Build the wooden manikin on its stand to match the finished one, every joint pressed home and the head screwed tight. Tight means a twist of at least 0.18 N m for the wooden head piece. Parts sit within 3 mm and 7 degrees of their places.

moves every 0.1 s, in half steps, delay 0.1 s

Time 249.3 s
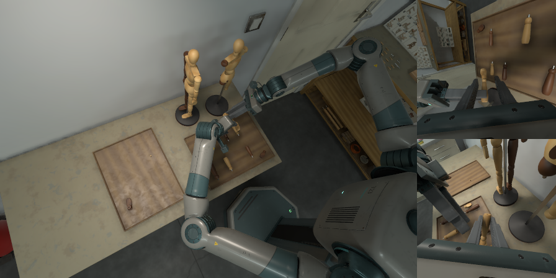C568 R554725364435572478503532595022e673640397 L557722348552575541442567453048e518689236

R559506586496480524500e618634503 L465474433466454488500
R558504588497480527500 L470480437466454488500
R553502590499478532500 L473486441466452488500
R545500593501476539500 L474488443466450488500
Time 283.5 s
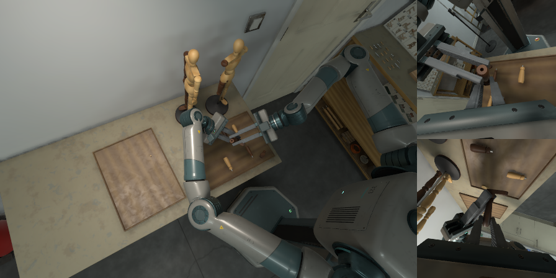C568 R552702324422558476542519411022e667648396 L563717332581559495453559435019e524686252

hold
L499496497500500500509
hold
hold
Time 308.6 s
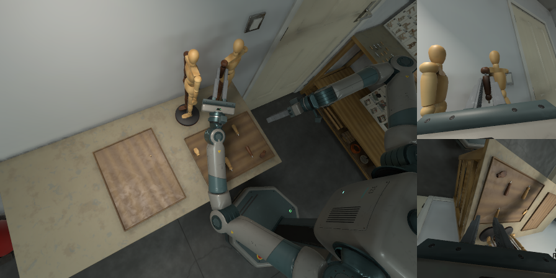C568 R610727365446584498432454443037e725653394 L537666387506460592600500493021e548724247

L502486496
L502486496
L502486496
L502486496
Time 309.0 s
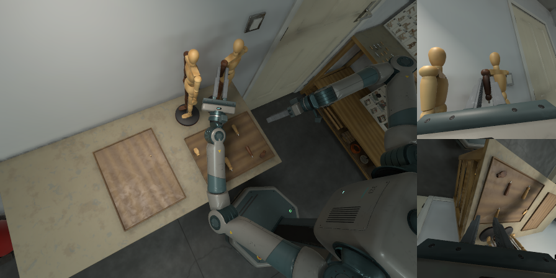C568 R610727365446584498432454443037e725653394 L537665387506460592600500493021e546722247

hold
L502490496
hold
hold
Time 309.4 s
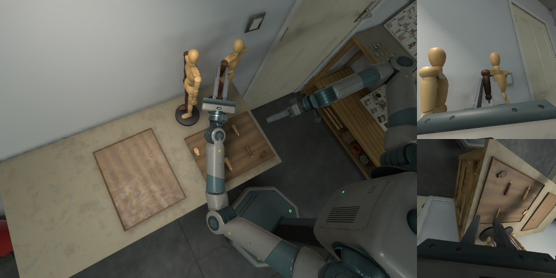C568 R610727365446584498432454443037e725653394 L537665387506461592600500493021e545721246

L502492496
hold
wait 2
L502492496502500501509
hold
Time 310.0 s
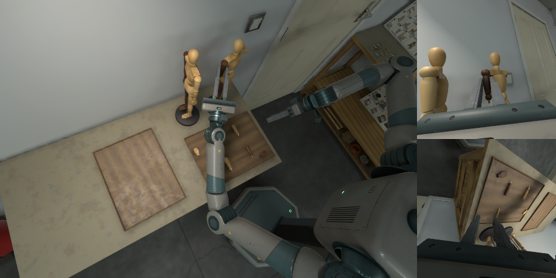C568 R610727365446584498432454443037e725653394 L537665387506461592600500493021e545721246

L502494496502500501509
L502496496503500499509
hold
L502498496502500501509
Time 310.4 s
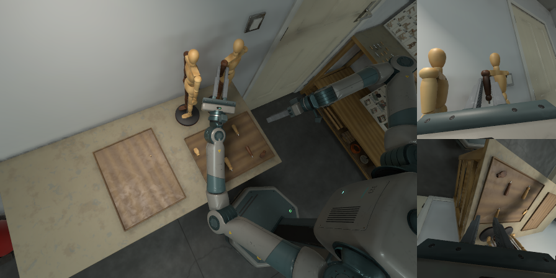C568 R610727365446584498432454443037e725653394 L537664387507460592600500493022e546722247

L502500496500500500500
hold
L502502496
hold
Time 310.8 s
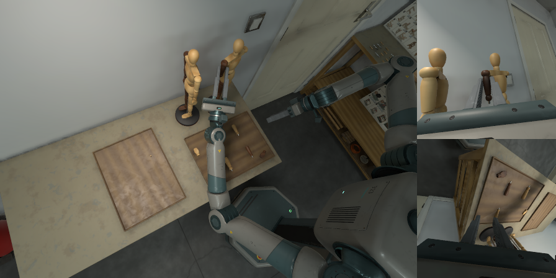C568 R610727365446584498432454443037e725653394 L537664387506460591600500493022e547722247

hold
R498500514 L501500494500500500515
R497500533 L500502489500500500514
R494498569 L500508474
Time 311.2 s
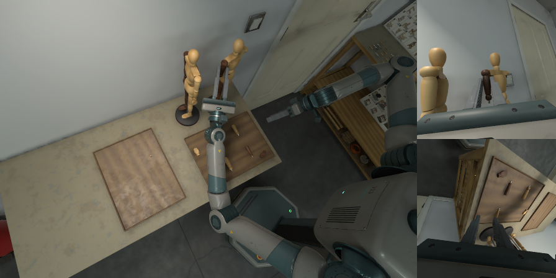C568 R609727367446584498432454443037e725653394 L537665387506460591600500493022e548723247

R492496596e510486498 L497518455500502500500
R488496615e504486500 L496536433496506498500
R487494616e497488503 L496554418489510495500
R489496597e491492505 L500576413478520491500
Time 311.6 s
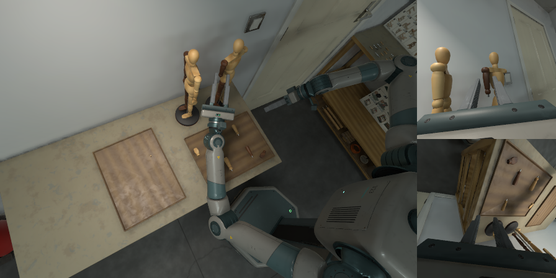C568 R608727383446584497432454443037e727651394 L536669380507461592600499492036e547725241

R491496572 L508596414467528486500
R495496542 L520608417455538483500
L530616419445542481500
L540616415439542485500
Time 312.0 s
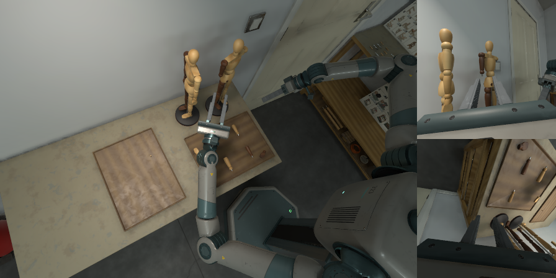C568 R606727395446584497432454443037e726650394 L539685366520478595596488477036e536722222

L549612410434540487500
L563606409431536494500
L573598411429532498500
L579590416427524504500
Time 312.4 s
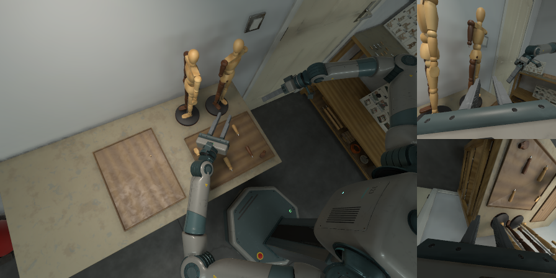C568 R606727395446584498432454443037e726650394 L548704353540511591588469464036e520704207

L582584424426518510500
L580572434429510513500
L579562442432504517500
L577552452432496521500e487402588
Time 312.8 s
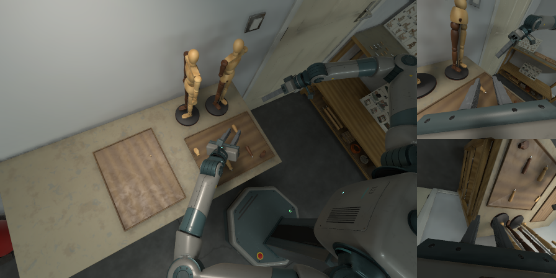C568 R606727395446584498432454443037e726650394 L562718341547546575586459471036e509680207

L580546460432488523500e503436610
L578542470432480527500e518450636
L572538479434472528500e533448657
L565534486437466530500e547442670
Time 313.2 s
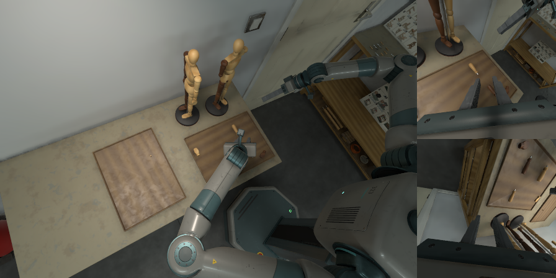C568 R606727395446584498432454443037e726650394 L576726335535577553592462493036e508667223

L555532489439462531500
L546532489442458530500
L538532488445454527500
L527538488453456523500
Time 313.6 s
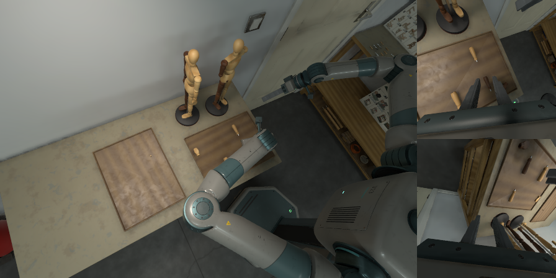C568 R606727395446584498432454443037e726650394 L585732334513595528595480524036e517658251

L517544490461462520500
L509546493472472514500
L506542496483484508500
L503532497
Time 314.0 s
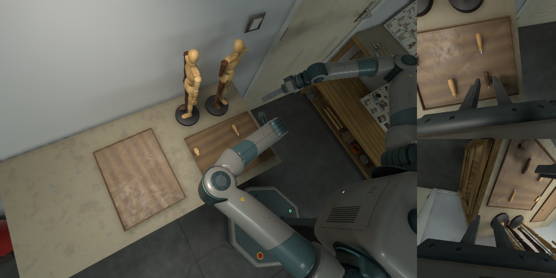C568 R606727395446584498432454443037e726650394 L588740333499600507589498546036e528656269

hold
hold
hold
hold
hold
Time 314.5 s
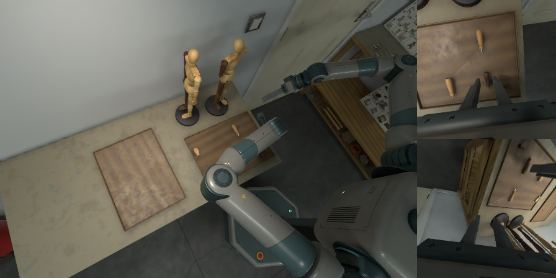C568 R606727395446584498432454443037e726650394 L588743333498600505588499548036e530659271

L501508498
L500518500
L501536503
L501548503
L501552503e510528507
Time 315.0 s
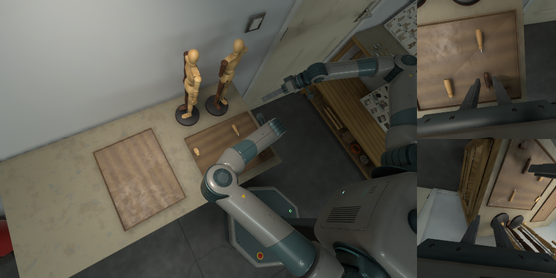C568 R606727395446584498432454443037e726650394 L588746333498600505588499548036e530660272

L499546502e510524507
L499532502
L501520498502500501500
L501510498
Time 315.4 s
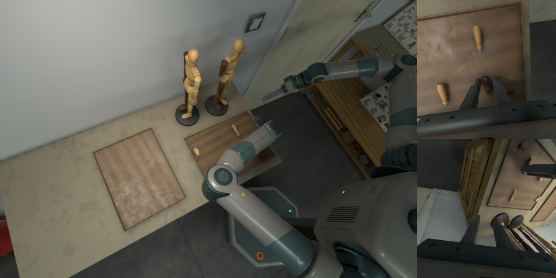C568 R606727395446584498432454443037e726650394 L588754334498600505588500548036e532665272

hold
hold
hold
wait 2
L499498497500500500464
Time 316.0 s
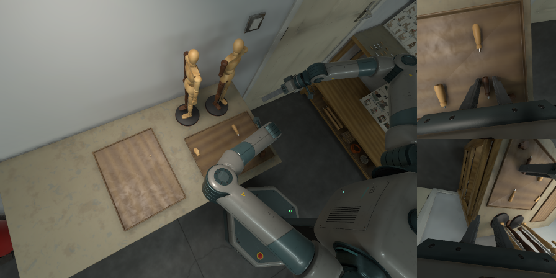C568 R606727395446584498432454443037e726650394 L588756334498600505588500548036e532666272

hold
hold
hold
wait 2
R498490484497506497494 L501488498
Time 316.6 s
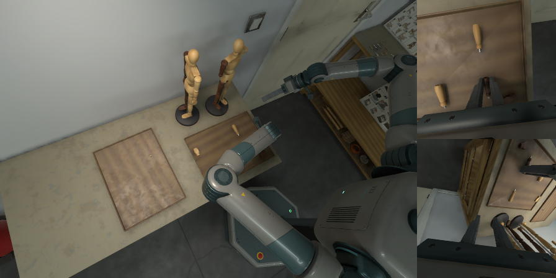C568 R606727395446584498432454443037e726650394 L588756334498600505588500548018e532666272

R498482469493514491500 L501476498
R494468439488526482500 L501450498
R491458414482536475500 L499426493
R491456389480544470500 L487406484
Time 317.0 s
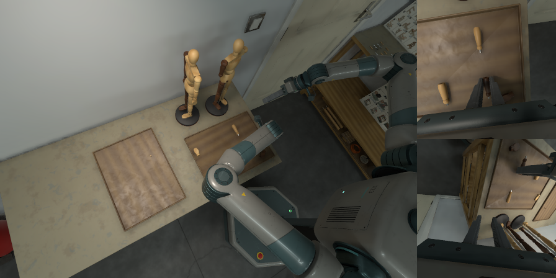C568 R606724389451587499424456452031e723649395 L588751334497600505588500548018e532664272

R492462375480550465500e388460522 L470398474497498501500
R493474364481556464500e371456521 L447414451
R493486362483558464500 L427434432497496501500
R496500361486560466500 L409460411
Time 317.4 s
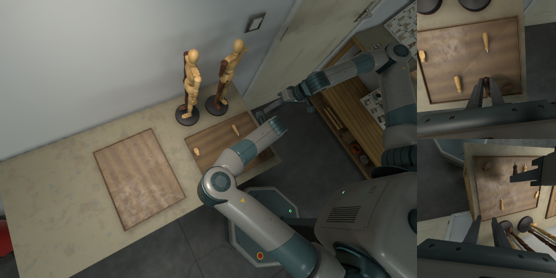C568 R605718369468595500407469482031e707642398 L582735329497600505587500549018e527654268

R498512362490562467500 L400476403e427478384
R501528366494564469500 L397486395e430482373
R504544373497564471500 L398490392498502499500e436486364
R510562380501564472500 L400492392e444490361
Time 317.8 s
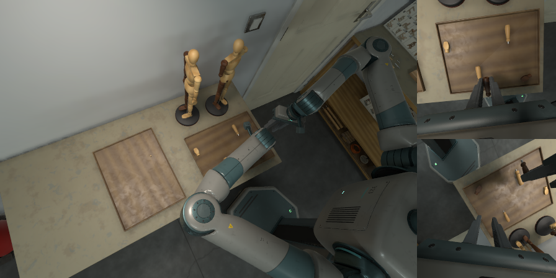C568 R604721346487599503403487518031e680638398 L566731313497600505587500549018e515649249

R514576391504560476500 L402492393500502500500e453492356
R516584411505552483500 L407490397e464492361
R514584436505542487500 L415490403500502500500e471490364
R513570464503526493500 L433488422e482492390
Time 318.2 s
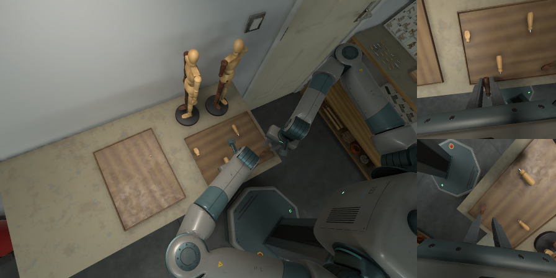C568 R607734329503600507413499549031e654644392 L550730295497600505587500548018e507647225

R510550482502514496500 L453490441
R508532492 L474496465
hold
L498498495
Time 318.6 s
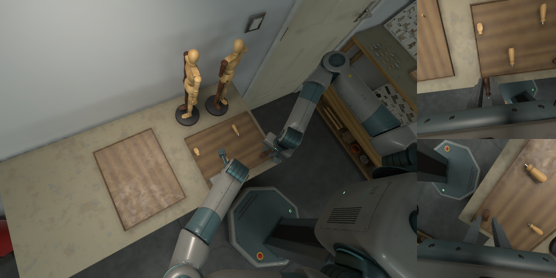C568 R608743326506599508418500557031e647652389 L542729286498600505588499548018e505646209

hold
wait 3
R502498501 L504498502
hold
hold
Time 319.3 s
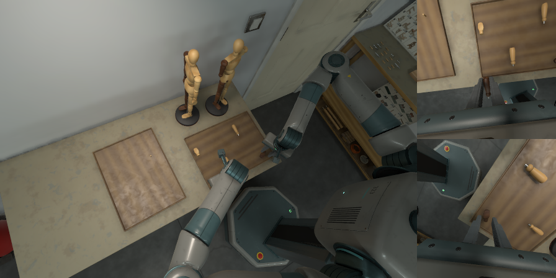C568 R608743326506600508418500557031e647652389 L541729285498600505588500548018e505646208

hold
R503508499
R504518500
R504538500
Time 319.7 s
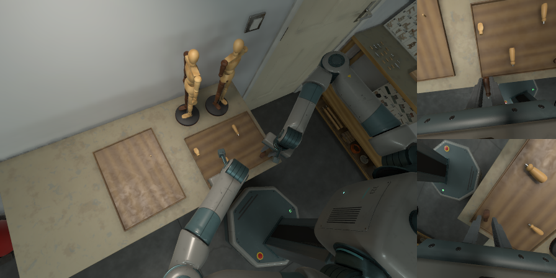C568 R608744326506600508418500557031e647652389 L542729286498600505588500548018e505646208

R506550502
R506554502
R504548502
R504536502
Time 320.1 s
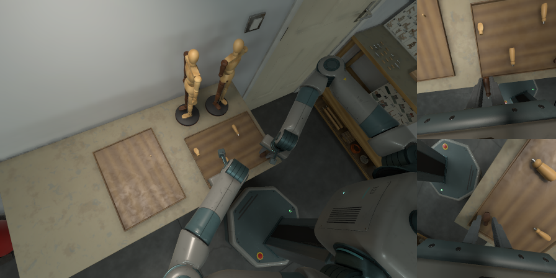C568 R608752326506599508418501557031e648658389 L542729286498600505588500548018e505646208

R504522500
R503510499
hold
hold
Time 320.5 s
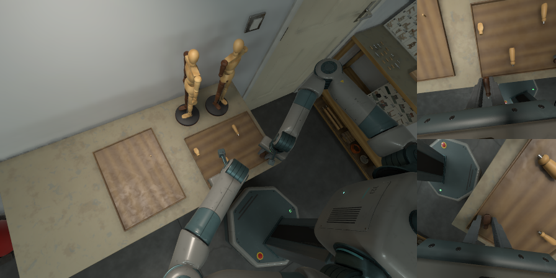C568 R609756326506599508418500557031e648662388 L542729286498600505588500548018e505646208

hold
R502498501499500502469
hold
hold
hold
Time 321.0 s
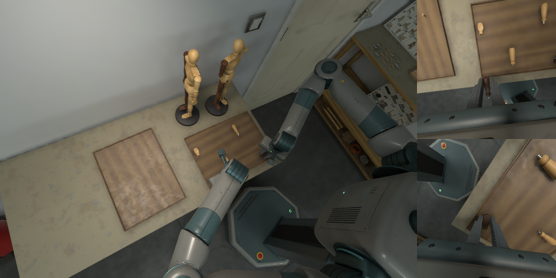C568 R609756326505600508418500557022e649662389 L542729286498600505588500548018e505646208

hold
hold
R501490498 L506486511506500496500
R501480498 L511472526513498490500
R502456496 L521448548524494480500
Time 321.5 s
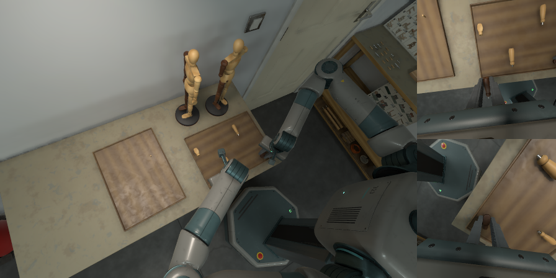C568 R609755326505600508418500557022e649662389 L542728286499600506588498548018e505646208

R502432494500498500500e495448502 L528428566533492468500
R500406496497492501500 L536410585539490460500
R493388497493482506500 L540400595543490455500
R487378499486468512500 L540394600546490452500
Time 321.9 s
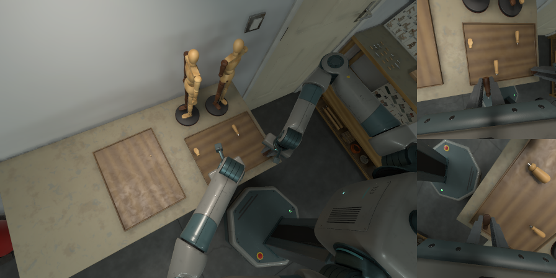C568 R608743326504600507416500555022e648654389 L546716298515596525583474549018e505646204

R483372499482456516500 L539390602546490452500e499520482
R480368496479448519500e578422522 L539386602545490450500e502526490
R480364491479444524500e581430519 L539384602543492449500e498534504
R479364487478444526500e581438515 L538384599544492447500e502544512
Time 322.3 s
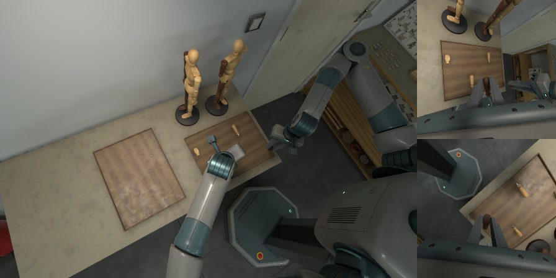C568 R605722326494600497405496532022e658641393 L553698315537579549568441543018e505649200

R480364485480444526500 L536386598544494447500
R479364487483444530500 L534384595542494446500
R479364489484446532500 L533382592542496446500
R479364493485444535500 L533378592541496446500
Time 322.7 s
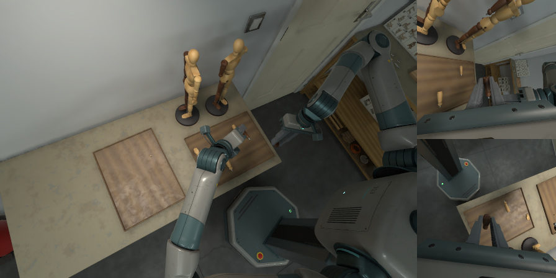C568 R601699323482597482402482501022e671631396 L558679332555550567545415527018e505656203

R481364498486444538500e571488506 L534378593541498446500
R480368507488444543500e571500506 L532384588538498447500
R479374515490444548500e569510506 L530394578536500450500
R475382524493446551500 L526414561530500461500
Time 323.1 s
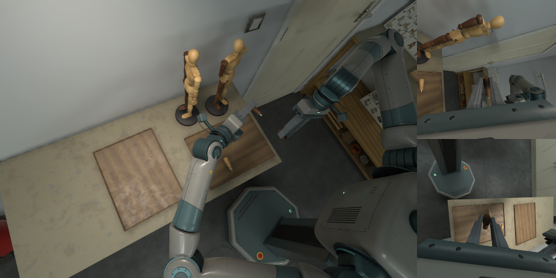C568 R597677324470589467413460472022e683628397 L563659347565516575517402506018e507668214

R470390531494448554500 L521438544521500470500
R460402537497454553500 L513464525
R454416541500460552500 L507482509506500492500
R451438544500470541500
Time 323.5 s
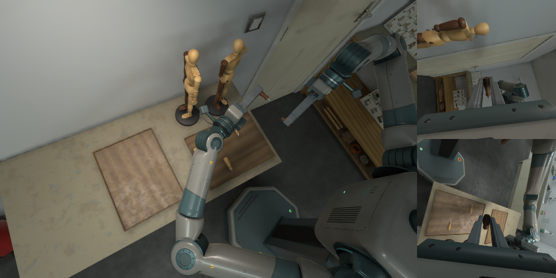C568 R592659329456577453440436452022e692632398 L565650355565497576501400494018e511679223

R450458542501480529500
R455476535502490516500
R462488527e478506501
R475494518e487500501
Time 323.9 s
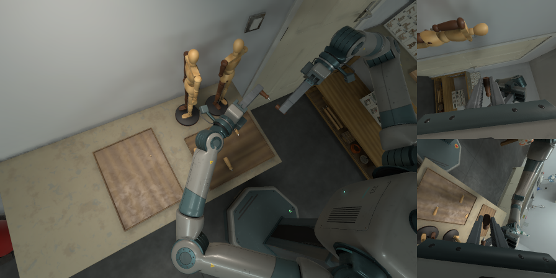C568 R584652336450569447457428446022e691637399 L565649355565496575501400494018e512679224

R487498510
R494498504
hold
hold
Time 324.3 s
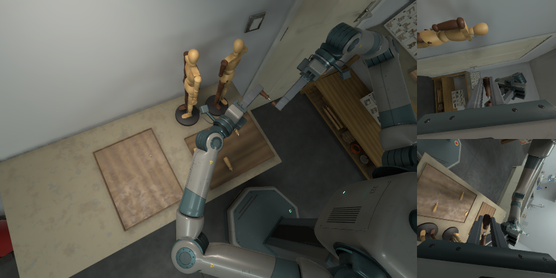C568 R581651338450569448458428445022e690637398 L566649355566496575501400494018e512679224

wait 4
R502498496 L502498496
hold
R500498496499498502500
hold
hold
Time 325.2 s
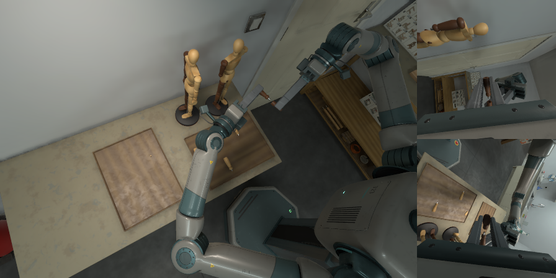C568 R581651338450569448458428445022e689637398 L566649355566496575501400494018e512679224

R502498496500500500500
hold
R501498498
R501500503
R500500504503498499500
R499500506
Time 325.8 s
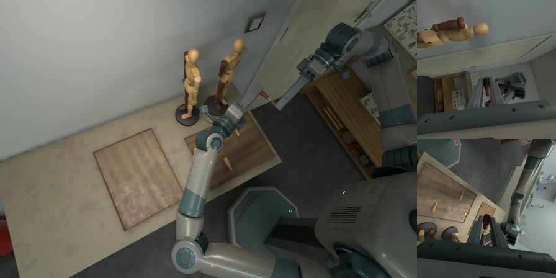C568 R581651338450568447459427445022e689637398 L566649355566496575501400494018e512679224

R498498504
R498498504
R497498501502500501500
R497498501
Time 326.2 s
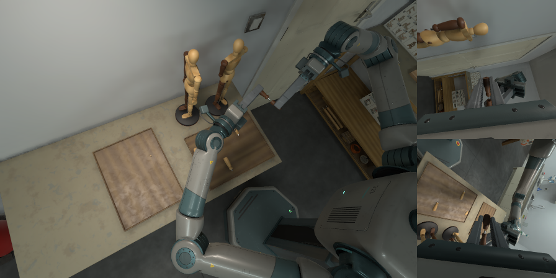C568 R580652339451569447459428444022e689637398 L566649355566496575501400494018e512679224

R497498501
R497498503
hold
R497498501
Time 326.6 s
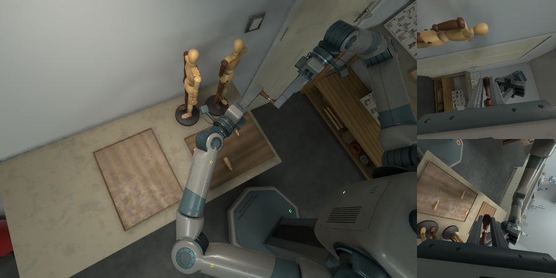C568 R580652340450569448459428444022e688637398 L566649355566496575501400494018e512679224

R497498501
R496498500
R496498500
R496498500
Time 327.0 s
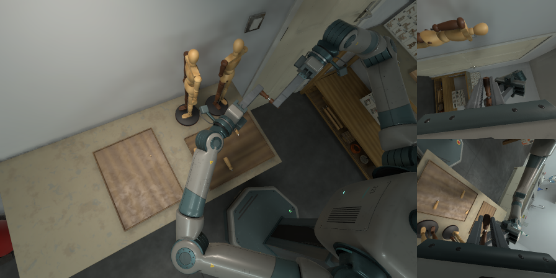C568 R579652341450569448459428444022e688637398 L566649355565496575501400494018e512679224

R497498501
hold
R500498500
R498498499
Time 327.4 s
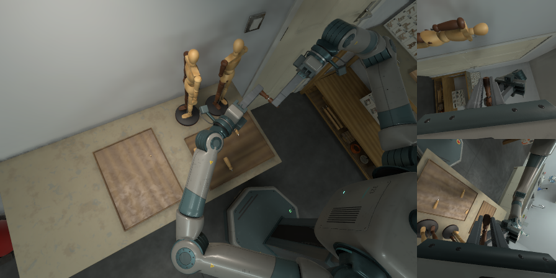C568 R578651341450569448459428444022e687637398 L566649355566496575501400494018e512679224

R497498501
hold
R498498499
R498498499
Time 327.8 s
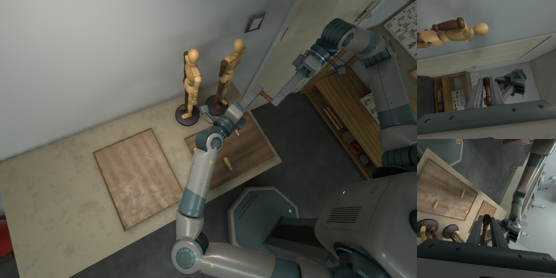C568 R578651342450569448459428444022e687637398 L566649355566496575501400494018e512679224

R498498499
hold
hold
hold
R500498500500498500500
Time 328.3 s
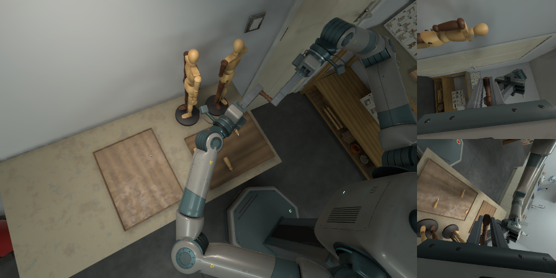C568 R578651342451569448459428444022e686637398 L565649355565496576501400494018e512679224

hold
hold
R498498499499500502500
hold
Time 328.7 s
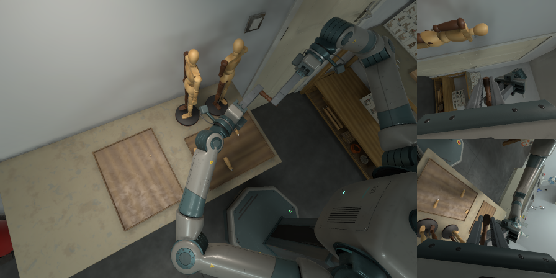C568 R577651342451569447459428443022e686637398 L565649355565496576501400494018e512679224

hold
hold
R498498499
R497498501
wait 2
